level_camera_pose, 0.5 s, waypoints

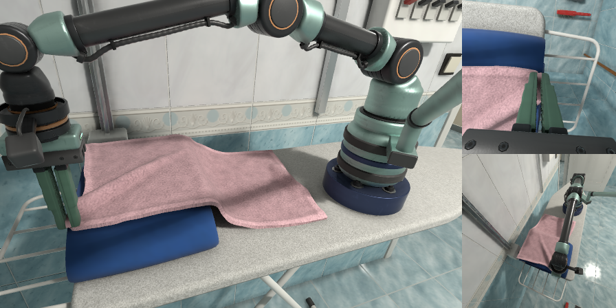R -222 280 302, 0 100 0, -95 0 -33, 5. Camera 1244, 2 47 88, 100 -5 0
R444570326500600500405500467005

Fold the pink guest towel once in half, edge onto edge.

R447564326500600500405500467002
